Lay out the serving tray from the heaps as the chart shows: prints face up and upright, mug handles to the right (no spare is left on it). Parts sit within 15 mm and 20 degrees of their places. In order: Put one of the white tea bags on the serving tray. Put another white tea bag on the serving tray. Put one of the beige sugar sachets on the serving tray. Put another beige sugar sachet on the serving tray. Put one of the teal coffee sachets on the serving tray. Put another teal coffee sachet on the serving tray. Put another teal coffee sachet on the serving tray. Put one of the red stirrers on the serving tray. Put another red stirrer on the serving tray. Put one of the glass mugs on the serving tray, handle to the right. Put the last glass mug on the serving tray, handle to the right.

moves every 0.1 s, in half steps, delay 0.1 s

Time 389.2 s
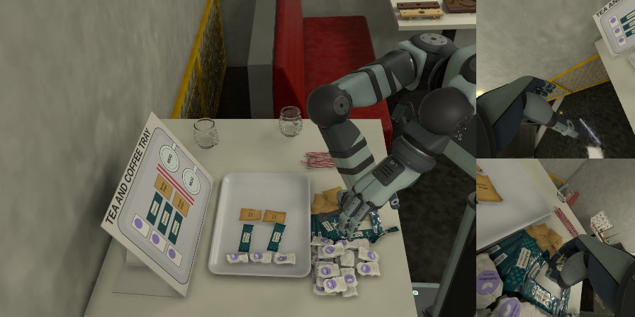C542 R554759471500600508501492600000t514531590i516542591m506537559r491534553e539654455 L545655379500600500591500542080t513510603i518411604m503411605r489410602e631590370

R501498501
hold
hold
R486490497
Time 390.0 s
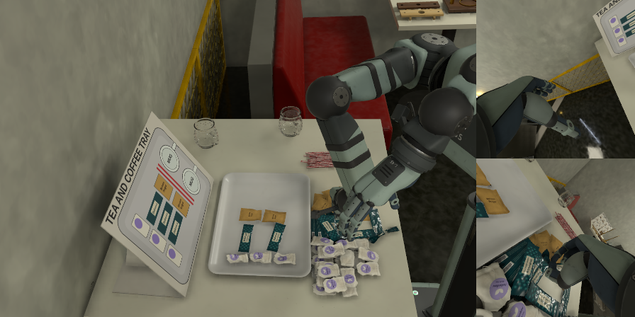C542 R548755470501600508498492600000t514531590i516542591m506537559r491534553e538650456 L544655379500600500591500542080t513510603i518411604m503411605r489410602e631590370

R435498484494466497500
R435500484493464498500
R434500486493464498500
R434500486493464498500
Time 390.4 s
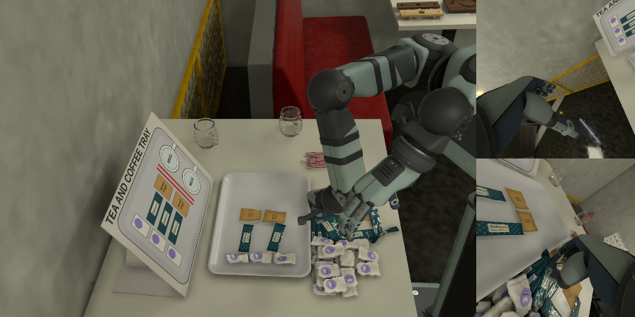C542 R534755466501600503473497596000t514531590i516542591m506537559r491534553e539646456 L544655379500600500591500542080t513510603i518411604m503411605r489410602e631590370

R432500484492464497500
R432500484493464496500
R435498484494464497500
R435498484493462498500
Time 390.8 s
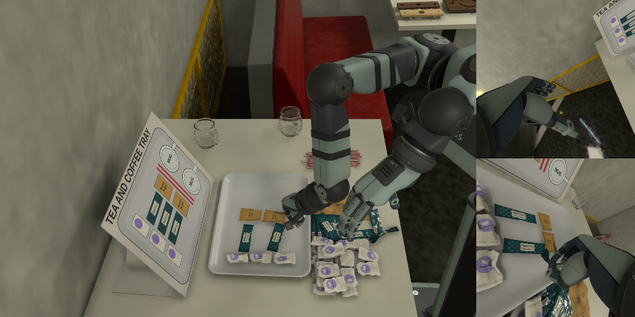C542 R518755463504600499448503585000t514531590i516542591m506537559r491534553e538644458 L544655379500600500591500542080t513510603i518411604m503411605r489410602e631590370

R437500486492464497500
R441502487492464497500
R448506489494466497500
R462518492496478498500
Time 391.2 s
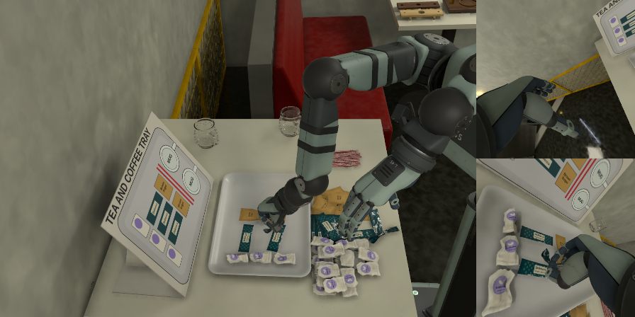C542 R504755459507600495427508567000t514531590i516542591m506537559r491534553e537642461 L544655379500600500591500542080t513510603i518411604m503411605r489410602e631590370

R478528494497490500500
R490534496
R499536499
R501528501
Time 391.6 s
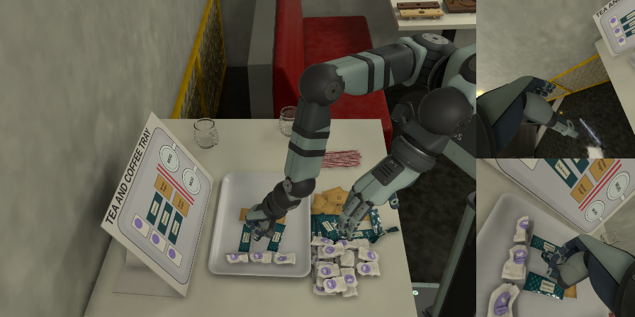C542 R498761458509599494420510559000t514531590i516542591m506537559r491534553e535648462 L544655379500600500591500542080t513510603i518411604m503411605r489410602e631590370

R503520503
R503516503
R504516502
hold
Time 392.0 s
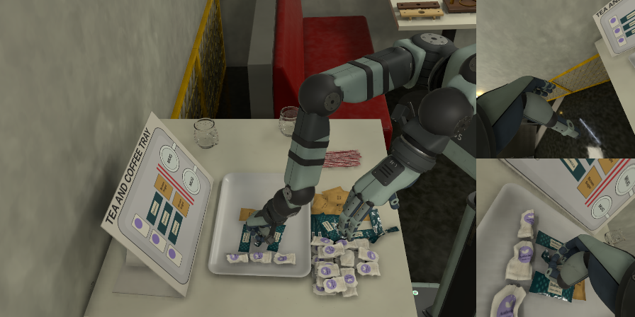C542 R498766458509599494420510559000t514531590i516542591m506537559r491534553e535653461 L544655379500600500591500542080t513510603i518411604m503411605r489410602e631590370

hold
hold
hold
hold
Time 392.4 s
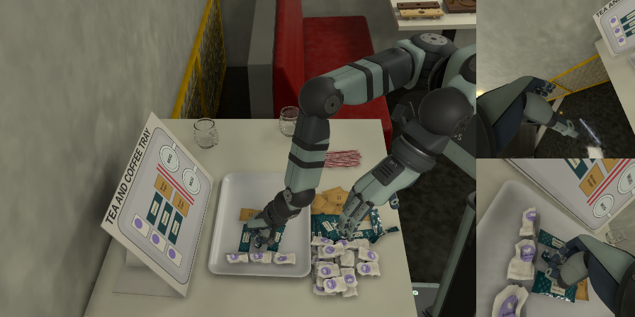C542 R498768458508599494420510559000t514531590i516542591m506537559r491534553e535654461 L544655379500600500591500542080t513510603i518411604m503411605r489410602e631590370

Ri500498499
Rt500498500i499503500
Rt500492501i499512501m500500502r500500502
Rt500488501i498517501
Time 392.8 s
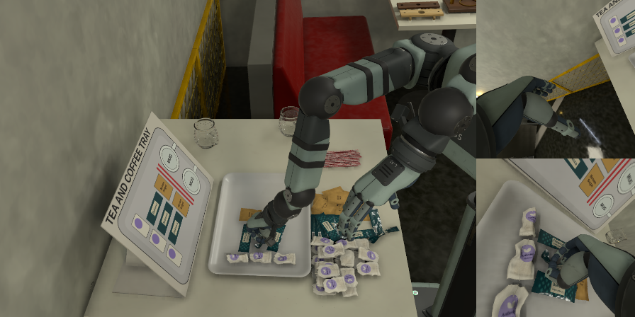C542 R498768458508599494420510559000t514531590i516542591m506537559r491534553e535654461 L544655379500600500591500542080t513510603i518411604m503411605r489410602e631590370

Ri498515500r500500502
Rm499500502
Rt500497499r500500501
hold
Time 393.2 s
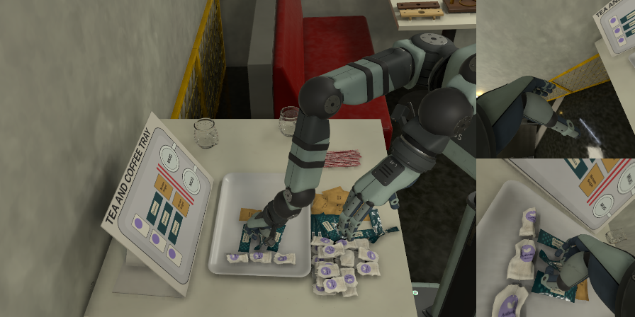C542 R498768458508599494420510559015t514520591i514559591m506537561r491534555e535654461 L544655379500600500591500542080t513510603i518411604m503411605r489410602e631590370

R501496501
R501480501
R501464501
R501458501
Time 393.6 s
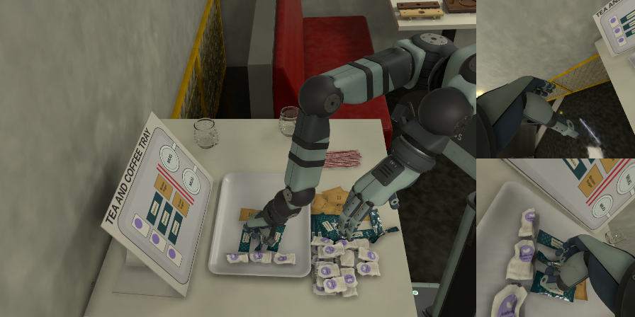C542 R498766458508599494420510559017t514519590i514560591m505536563r491534556e535652461 L544655379500600500591500542080t513510603i518411604m503411605r489410602e631590370

R501464501
R501478501
hold
hold
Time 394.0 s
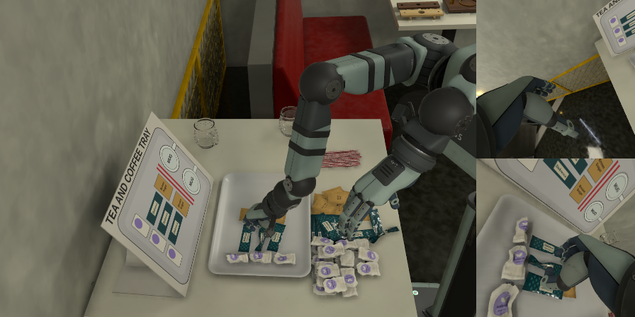C542 R498759458508599494420510559017t514519590i514560591m505536563r491534556e535646462 L545655379500600500591500542080t513510603i518411604m503411605r489410602e631590370

R503498503
R511498514500504500500t500503500i500496500
R522496529500512500500t500505500
R536494549501522501500i500495500
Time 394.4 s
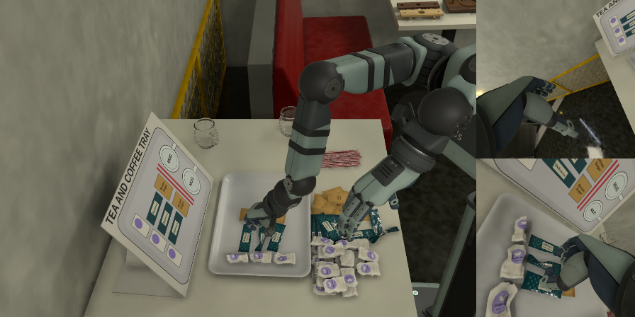C542 R499759459508599494421510560016t514519590i514560591m505536563r491534556e535645463 L544655379500600500591500542080t513510603i518411604m503411605r489410602e631590370

R545492565504528502500i500496500
R552492575503532500500
R556492579503534500500t500501500
R557492583504536502500i500499500
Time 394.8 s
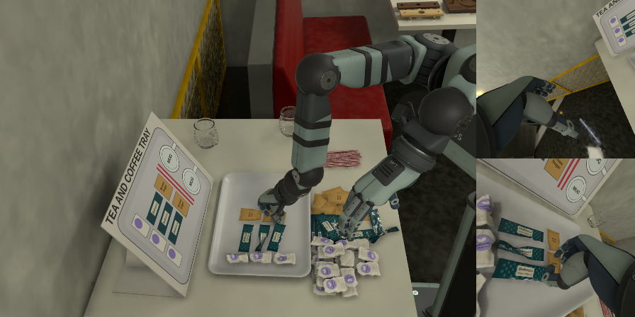C542 R508757472507600494434509575009t514524590i514555592m505536563r491534556e533643468 L545655379500600500591500542080t513510603i518411604m503411605r489410602e631590370

R557492583504536502500i500497499m500500499r500500499
R559492582504534502500t500499500i500499500m501500500r501500500e485500545
R560492581504534502500r501500500e486502544
R560494581503536500500t500503499i500497499m500500499r500500499
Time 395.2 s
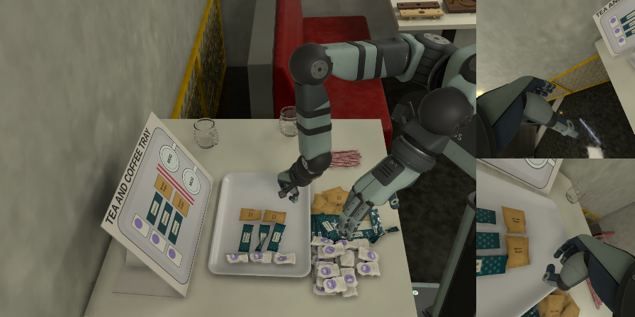C542 R521756490504600495456506590008t514524590i515553591m505536562r492534555e531642476 L544655379500600500591500542080t513510603i518411604m503411605r489410602e631590370

R557494581503536500500t500501500i500500501m500501500r499500500
R557492581504534502500i500499500
R559492579504534502500t500500501i500501501m500500501r500500501
R559492579504536502500i500501500
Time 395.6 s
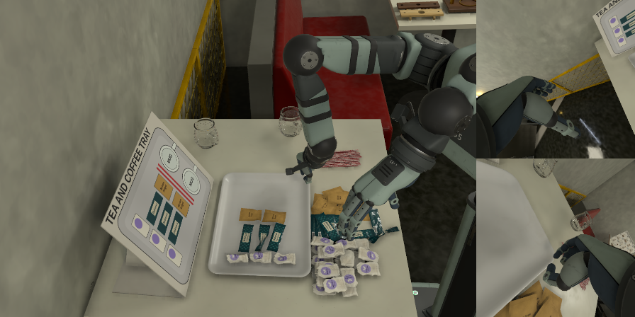C542 R533755507502600497481503598007t514525590i515553592m505537562r491534555e528642486 L544655380500600500591500542080t513510603i518411604m503411605r489410602e631590370

R557492581504536502500
R556494576503534500500
R551500568501532501500
R537512550501522501500
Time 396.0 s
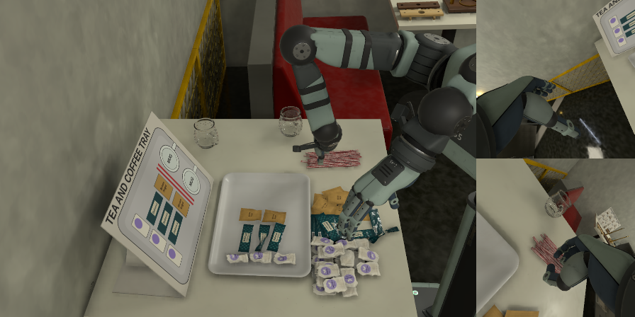C542 R546753524501600499508501600007t514525591i515554592m505536562r492534556e528643499 L544655380500600500591500542080t513510603i518411604m503411605r489410602e631590370

R525526532503512500500
R511532514
R506532503500502500500
R501522499
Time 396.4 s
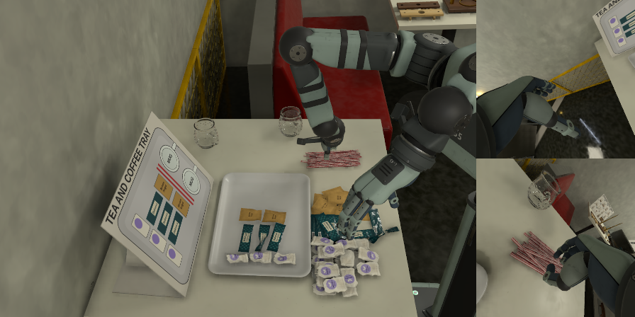C542 R551758532500600500520500598007t514525591i515554592m505536562r492534556e527649505 L544655380500600500591500542080t513510603i518411604m503411605r489410602e631590370

R503510500
R503504500
R503502500
hold
